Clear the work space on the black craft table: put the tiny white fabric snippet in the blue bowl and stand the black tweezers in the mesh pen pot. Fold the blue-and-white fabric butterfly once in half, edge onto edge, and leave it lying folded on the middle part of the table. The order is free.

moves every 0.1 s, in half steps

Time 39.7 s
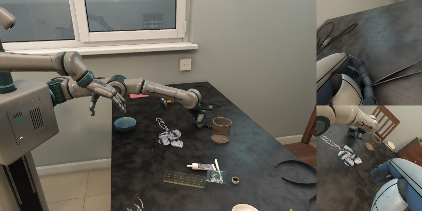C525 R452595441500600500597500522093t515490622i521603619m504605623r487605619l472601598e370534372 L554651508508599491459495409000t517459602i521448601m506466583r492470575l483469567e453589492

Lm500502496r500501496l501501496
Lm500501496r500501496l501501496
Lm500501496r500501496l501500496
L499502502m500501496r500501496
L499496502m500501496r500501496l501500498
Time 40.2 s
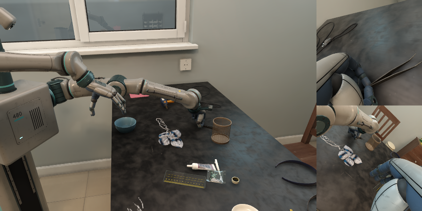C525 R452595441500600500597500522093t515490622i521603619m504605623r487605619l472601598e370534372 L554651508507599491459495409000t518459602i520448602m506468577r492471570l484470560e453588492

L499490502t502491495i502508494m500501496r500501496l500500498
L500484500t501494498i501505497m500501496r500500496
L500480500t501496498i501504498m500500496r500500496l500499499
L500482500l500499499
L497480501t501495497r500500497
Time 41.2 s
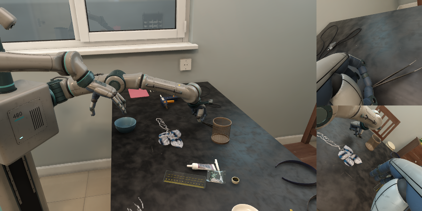C525 R453595441500600500597501522093t515490622i521603619m504605623r487605619l472601598e370534372 L554644508507599491459495409000t517459603i522449602m507467570r492471564l483469557e453583492

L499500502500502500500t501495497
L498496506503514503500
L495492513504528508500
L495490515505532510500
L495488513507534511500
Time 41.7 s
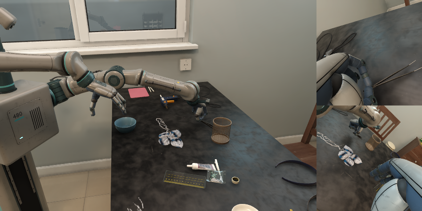C525 R452595441500600500597500522093t515490622i521603619m504605623r487605619l472601598e370534372 L552643511501600493445495417000t517459603i522449602m507467570r492471564l483469557e452578495

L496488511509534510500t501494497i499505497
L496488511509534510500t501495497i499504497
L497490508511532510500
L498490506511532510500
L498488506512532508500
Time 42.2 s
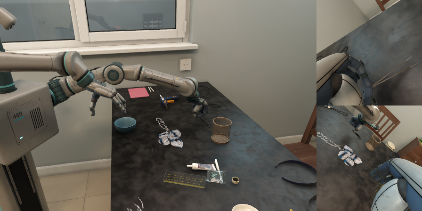C525 R453595441500600500597500522093t515490622i521603619m504605623r487605619l472601598e370534372 L551640513489599504422494438000t517459603i521449601m507467570r492471564l483469557e450574498

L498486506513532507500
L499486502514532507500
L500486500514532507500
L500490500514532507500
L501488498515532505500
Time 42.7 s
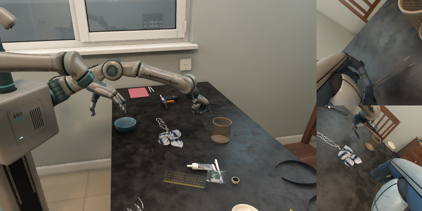C525 R453595441500600500597501522093t515490622i521603619m504605623r487605619l472601598e370534372 L551636515486597521407494464000t517459603i521449601m507467570r492471564l483469557e449570499

L501488498516532503500e492484510
L499488497516532502500e494480511
L499488497518530502500e491480507
L501488498516530502500e492482504
L501490498516530502500e490482505
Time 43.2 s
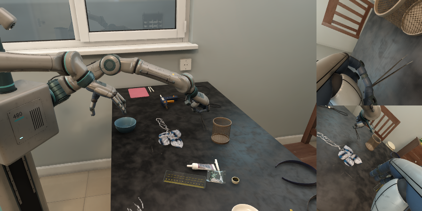C525 R452595441500600500597501522093t515490622i521603619m504605623r487605619l472601598e370534372 L551633515492591540400495493000t517459603i521449601m507467570r492471564l483469557e447565501

L499490497517530500500
L499490497518530498500
L499490497518530496500
L498490495518530496500
L498492495517530495500
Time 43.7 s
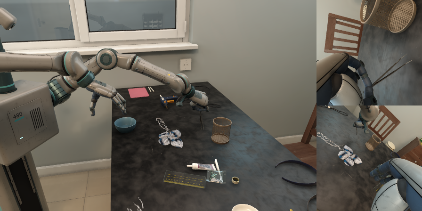C525 R453595441500600500597501522093t515490622i521603619m504605623r487605619l472601598e370534372 L551630515508583555402495521000t517459603i521449601m507467570r492471564l483469557e443558502

L499492496517530495500
L499492496517530493500
L500492494516528491500
L501492492516528491500
L501494492516528491500
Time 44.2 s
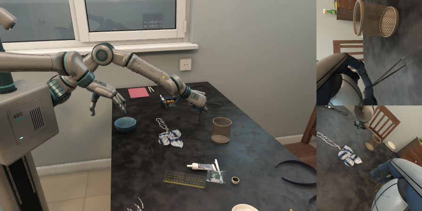C525 R452595441500600500597501522093t515490622i521603619m504605623r487605619l472601598e370534372 L552627513530572563412496547000t517459603i521449601m507467570r492471564l483469557e440553499

L500498494516528491500
L498502493514528490500
L499498491515526488500
L501490485514526486500
L505488485512526485500t501494497i500505497
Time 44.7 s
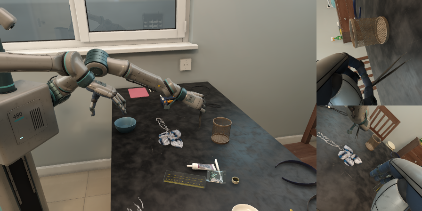C525 R453595441500600500597501522093t515490622i521603619m504605623r487605619l472601598e370534372 L553625511553559562426496567000t517459603i521449601m507467570r492471564l483469557e439558472

L503490492512526485500
L503492492512526483500t501495497i500504498
L502492488512524483500t501493496i501505497
L502490488510522483500t501492496i501506496
L504490489510522483500t501491495i501507495
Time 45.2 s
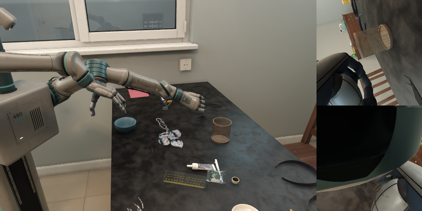C525 R453595441500600500597501522093t515490622i521603619m504605623r487605619l472601598e370534372 L554621507574542552444497583000t517458603i521449602m507467570r492471564l483469557e439564464

L503492491508518484500t502490494i501508494
L502494494506510489500t502489493i501509493
Lt503488492
L501500498t502493496i501505496m500501498r500501497l501500498
Lt501499499i500500499l501500497
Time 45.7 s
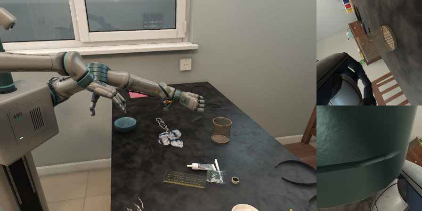C525 R452595441500600500597500522093t515490622i521603619m504605623r487605619l472601598e370534372 L555620506581534547451497587000t517458603i520449602m507468569r492471564l483469556e440567463

Lt501501500i500499499m501500500r499500499l501500501
Lm500499505r499499502l501500505
L497500501497498503500t500501500i500498500
L494500504491492507500t500505501i499494502m499498509r500500504l501501506
L493498508483488513500t499509501i498488503m500498509r499499508l500499507
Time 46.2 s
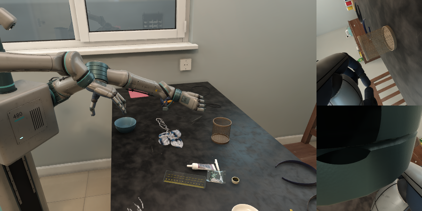C525 R453595441500600500597500522093t515490622i521603619m504605623r487605619l472601598e370534372 L554620506578539548447499585000t517462604i520444602m507467576r492471568l483470560e439565464

L490498509479484518500t500511501i498487503l499498511
L490496511476480519500m500499504
L488496510476480521500t501504500m500499503r500499503
L488496510476482521500t501501500m499499503r500499503l500499504
L489496513474480520500m500499503r500499503l500499502
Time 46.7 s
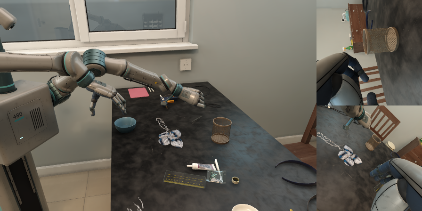C525 R452595441500600500597500522093t515490622i521603619m504605623r487605619l472601598e370534372 L550620510560563549432507573007t518471604i518433605m506465583r491469577l482468569e437556471

L489498513476480519500t500499500m500499503
L489498513476480521500m500499503l501500501
L489498513474480520500e501492520
L489498513474480520500e506506502
L489500513476480521500
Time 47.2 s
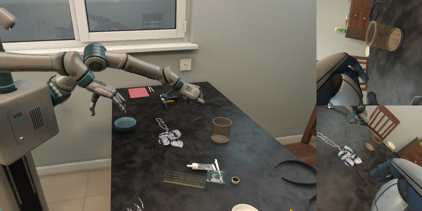C525 R452595441500600500597500522093t515490622i521603619m504605623r487605619l472601598e370534372 L547621513538583540418509557007t518470604i518432605m506464586r491469578l482468570e437552477

L489500513476480521500
L488500515476480521500
L488500515476480521500
L488502515476480521500
L489500513474480518500
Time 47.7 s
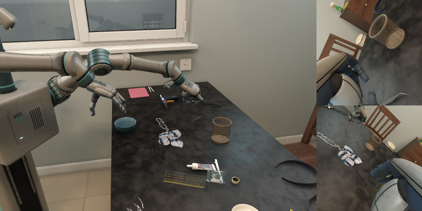C525 R453595441500600500597500522093t515490622i521603619m504605623r487605619l472601598e370534372 L542621516514596524408504539007t518470604i518432605m506464586r491469578l482468570e440557478

L492500512477484517500
L494500511483488513500
L495500507490492509500
L497500503
hold
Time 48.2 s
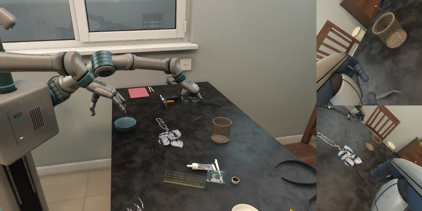C525 R453595441500600500597500522093t515490622i521603619m504605623r487605619l472601598e370534372 L541621518503599514405499531007t518470604i518432605m506464586r491469578l482468570e443559482

hold
L517518512503508497500t500498500i500502500
L535538527508518496500t500498499i500501499r500500499
L548558543511526498500t500498500i500502500
L557568550514532496500t500497498i500502498m500500499r500500498l500500499
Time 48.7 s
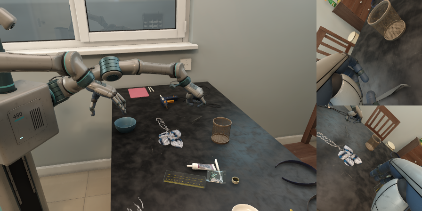C525 R452595441500600500597500522093t515490622i521603619m504605623r487605619l472601598e370534372 L549630525507598520411498545004t518468604i518434604m506464586r491469578l482468570e448567490

L552566546513530494500t500499500i500501500m500500501r500500499l500500501
L540558538510524495500t500498499i500502499m500500499l501500500
L523550525508514496500t500501501i500500501m500500501r500500501l501500501
L512544515t500498499i500502499m500500499r500501499l501500499
L505524504t500501501i500499501m500500501r499500500l500499501
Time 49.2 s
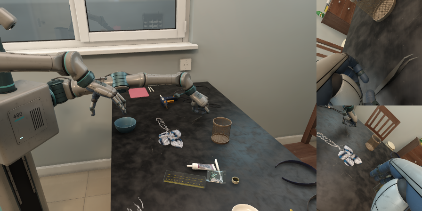C525 R453595441500600500597500522093t515490622i521603619m504605623r487605619l472601598e370534372 L556645532512596525418496557001t518466603i518436604m506464586r492469578l482468570e452589508

Lt500497499i500502499m500500499r500500498l500500499
Lt500501501i500497501m500500501r500499500l500499501
Lt500497499i500502499m500500499r500501498l501500499
L502502501t500503501i500499501m500500501r500500501l501500501
L504512506
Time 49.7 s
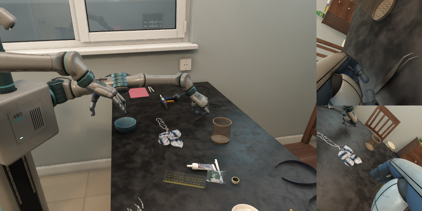C525 R452595441500600500597500522093t515490622i521603619m504605623r487605619l472601598e370534372 L557645532513596525418496557001t518466604i518435604m507464586r491469578l482468570e452590509

L503522510t500503501
L502522507
L501518503
L500516500
L500516500e497516509
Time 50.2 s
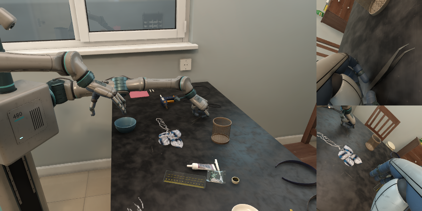C525 R452595441500600500597500522093t515490622i521603619m504605623r487605619l472601598e370534372 L557650534513596525418496557003t518468604i518435604m507464587r491468579l482468570e451597513

Le496514511
Li500500501
hold
L498512499i500500502
hold
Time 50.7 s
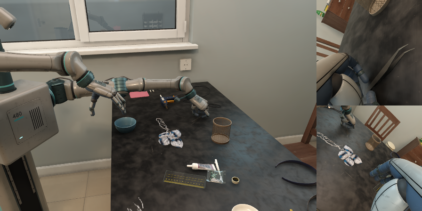C525 R452595441500600500597500522093t515490622i521603619m504605623r487605619l472601598e370534372 L557650533514596525418497557003t518468604i518436603m507464587r491468579l482468570e451598515

hold
Lt500495500i500502502
Li500502501
L497510503
Lt500498500i500502500
hold
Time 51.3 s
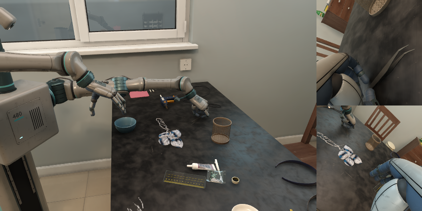C525 R452595441500600500598500522093t515490622i521603619m504605623r487605619l472601598e370534372 L557650533513596524418497557000t518463604i518438604m507464587r491468579l482468570e451597514

Lt500498500
L499510504t500503499i500502500
Lt500504500
hold
Lt500499500i500498501r500500499
Lt500495498i500501500m500501497r500501497l501500498
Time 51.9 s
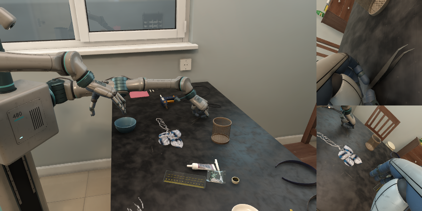C525 R452595441500600500597500522093t515490622i521603619m504605623r487605619l472601598e370534372 L557650533513596525418497557000t518465604i519440603m507464587r491468578l482468570e451597514

Lt501492497i501503499m500502496r500501496l501501496
Lt501493496i501505498m500502496r500501496l502501496
Lt501495498m500502496r500501496l502501496
Li500503500m500502496r500501496l502500496
Li500504500m500502496r500501496l501501496
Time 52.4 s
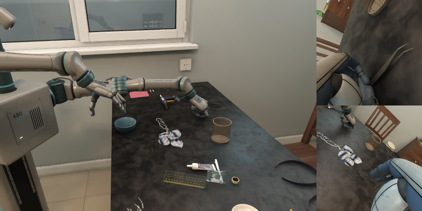C525 R452595441500600500597500522093t515490622i521603619m504605623r487605619l472601598e370534372 L557651533513596525418497557000t518460602i519442602m507467580r492470573l484469564e451597514

Lt500496498i500505499m500501496r500501496l501501496
Lt501495498m500501496r500501496l501500496
Lt500498499i500502500m500501496r500501496l500500498
Lm500500497r500500496l500499500
hold
Lm500499501r500499499l500499502
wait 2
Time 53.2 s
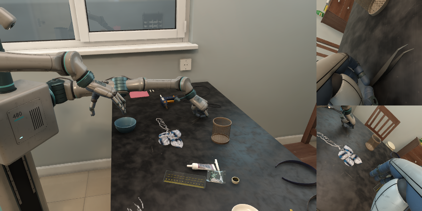C525 R452595441500600500597500522093t515490622i521603619m504605623r487605619l472601598e370534372 L557650533513596525418497557000t518460602i519443602m507467576r492470569l483469560e451597514

L499500502m500499502r499500500l500500503
L499494502
L499488502t500497499i500503499
L500482500m500500498r500500497l501500500
L499480497t500498500
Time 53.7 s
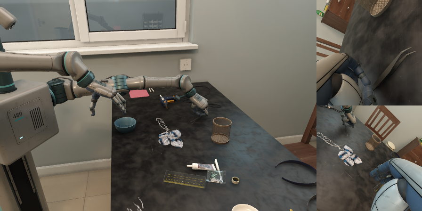C525 R452595441500600500597500522093t515490622i521603619m504605623r487605619l472601598e370534372 L557648534513596525418496557000t518458602i519445602m507467576r492470569l483469561e452594512

L499476497t500498500i500502500r500500496l501500499
L496474499t499499502i500503500m499497511r500498509l499498510
L494474498
L496482499t500499501
Lt501500499m500499503r500500502l500499502
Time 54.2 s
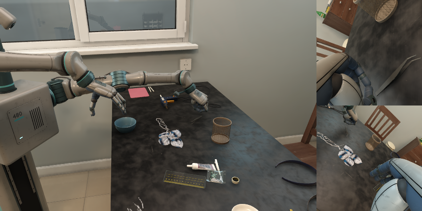C525 R452595441500600500597500522093t515490622i521603619m504605623r487605619l472601598e370534372 L556642533513596525418496557000t517458604i519446603m506464586r492468578l482468570e452587508

Lt501498497i501504497m500501497r500501496l501500497
Lt500500499i500502499m500502496l502501496
Lm500502496r500501496
Lm500501497r500501497l501500497
L502506501503502497500t500501500i500500499l501500499
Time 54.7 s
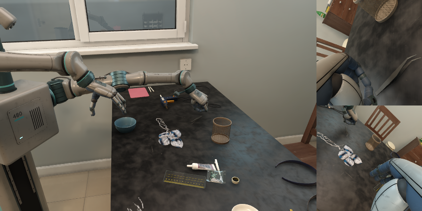C525 R452595441500600500597500522093t515490622i521603619m504605623r487605619l472601598e370534372 L556642533513596525418496557000t517459603i520446603m506466581r492470573l483469565e452588508

L505514504509506493500t500504501i499496501m500499502r500500501l500500502
L506518502510506491500t500508501i499492502r499499503l500500504
L504522501506504494500t500508502i498491502m500499503l500500504
L502524501503502497500i499494501m500499503r500499503
L501522503t500502500m500499503l500499502
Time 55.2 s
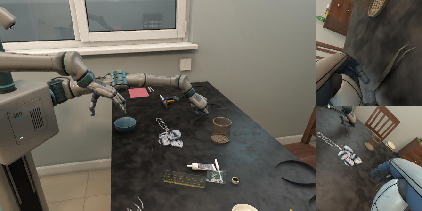C525 R452595441500600500597500522093t515490622i521603619m504605623r487605619l472601598e370534372 L557647534519593530420497560001t517467605i518437605m506465585r491469577l482469569e453587505

L499518502500498500500m500499502
L497514501497496501500t500500499
L494508504492490506500l500499501
L488504509486482510500
L485504514483478511500
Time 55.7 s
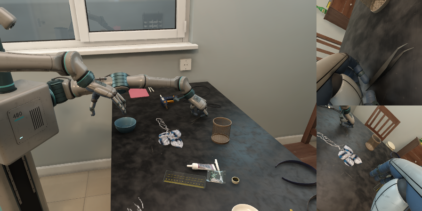C525 R452595441500600500597500522093t515490622i521603619m504605623r487605619l472601598e370534372 L555650535512596525415497552002t517467604i518437604m506464587r492469578l482468570e453589506

L483504513481474510500
L481504512481472512500
L481504510481474512500i500500501
L480506510480474510500
L480506510478474507500
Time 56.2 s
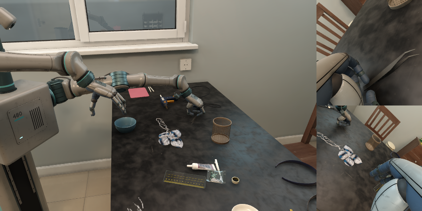C525 R452595441500600500597500522093t515490622i521603619m504605623r487605619l472601598e370534372 L550650537499600507404497529002t517467604i518437604m506464587r492469578l482467570e452588507

L482506508481478506500
L487506506485482505500
L490504505492490504500
L495504502497496501500
hold
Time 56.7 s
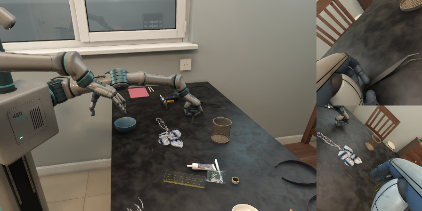C525 R452595441500600500597500522093t515490622i521603619m504605623r487605619l472601598e370534372 L547650538497600497402497518002t517467604i518437604m506464587r492469578l482467570e452585506

hold
L501506503t500495500
L503508503
hold
L501508503t500498500
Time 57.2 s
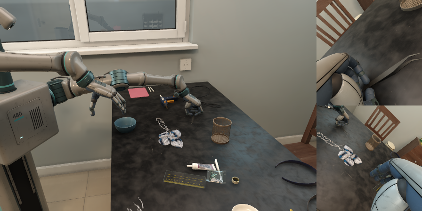C525 R452595441500600500597500522093t515490622i521603619m504605623r487605619l472601598e370534372 L547651538497600497402497519000t517462604i519439604m506464587r492469578l482467570e452586507

hold
Lt500499500
Lt500501499i500502500
Lt500499498i500503499m500501497r500501497l501501498
Li500504499m500501496r500501496l501501497
Lt500498499m500501496r500501496l501501497
Li500502500m500501497r500501496l501500498
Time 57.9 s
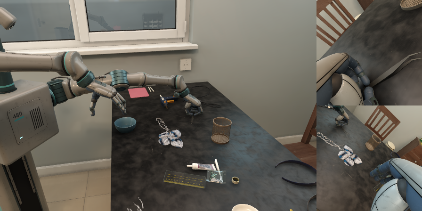C525 R452595441500600500597500522093t515490622i521603619m504605623r487605619l472601598e370534372 L547651538496600497402497518000t517461602i519442602m506465583r492470575l482469567e452586507

Lt500498500i500502500l501500498
hold
Li500502500m500500499
Lt500498500
L500506500t501498499
L500508500i501503499m500500501l500500501
hold
Lr499500500
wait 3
L500504500t500499500i500501500
L500500500t500500501i500500501
L500496500t500503501i500498500
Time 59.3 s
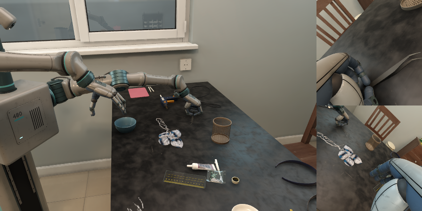C525 R452595441500600500597500522093t515490622i521603619m504605623r487605619l472601598e370534372 L547651538496600497402497518000t518460603i520443602m507466582r491470573l482469566e452586507

L500492500t500505500i500496501
L500490500t500508501i499493501m500500501r500500501l500500501
L501490498i499494502m500499503r500499503l500499502
L495494483499506502500t500505501i499496501m500499504
L490498469497510501500i499498501m500498504r500499503l501499502
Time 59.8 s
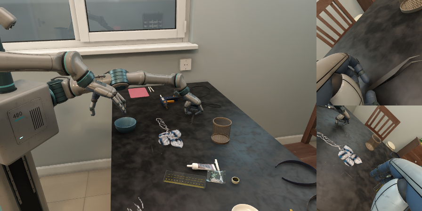C525 R453595441500600500597500522093t515490622i521603619m504605623r487605619l472601598e370534372 L547649537496600497402496520003t518469604i519435604m507465584r491470576l481468567e452584506

L489498460496512501500l501499502
L489498460495512502500
L488500462495512502500l500500502
L490502469496510501500
L494508481
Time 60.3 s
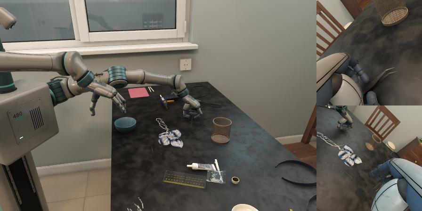C525 R453595441500600500597501522093t515490622i521603619m504605623r487605619l472601598e370534372 L544649527494600493405497531006t518470604i518434605m507464587r491469578l482468570e452580500

L496514492e499496502
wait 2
L500502500
hold
Lt500495500i500504500
L502502501499500497500
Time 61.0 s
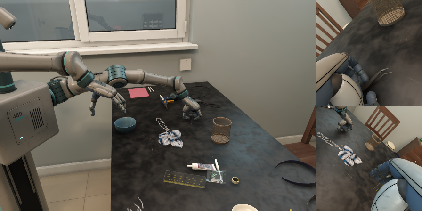C525 R452595441500600500597500522093t515490622i521603619m504605623r487605619l472601598e370534372 L543650526494600493405497531005t518469604i518435604m507464587r491469578l482468570e452579500

L503502499498500495500i500504500
L503504499i501504500
Li501504499
Lt500499500i501504499
Lt500497500i501504499
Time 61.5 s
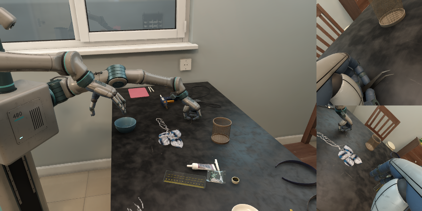C525 R452595441500600500597500522093t515490622i521603619m504605623r487605619l472601598e370534372 L544651525497600492405499531000t518465603i519442604m507464587r491469578l482468570e452579501

Li500504499
Lt500499499i500501499
Lt500497498i500503498m500501497r500501497l501500498
Lt501495497i501505497m500502496r500501496l502501496
Lm500502496r500501496
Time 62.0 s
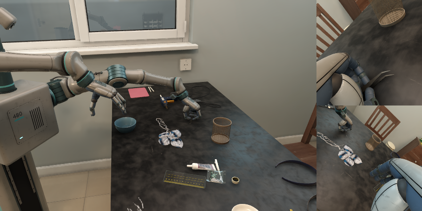C525 R452595441500600500597500522093t515490622i521603619m504605623r487605619l472601598e370534372 L544651525497600492405499531000t518462603i519444603m507464584r491470576l482468568e452579500

Lt500494498i501506497m500502496r500501496l502501496
Lm500502496r500501496l501501496
Lm500501496r500501496l501501496
L502500501m500501496r500501496l501501496
L502492501m500501496r500501496l501500497
